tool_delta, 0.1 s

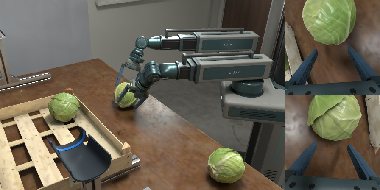R -81 690 1296, -34 83 -45, -89 -43 -12, 80. L -58 691 1135, -45 83 33, 89 43 12, 80. Camera 752, 1 50 87, 100 -1 0

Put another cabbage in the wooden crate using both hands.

R523498509500500500500 L525501511500500500500
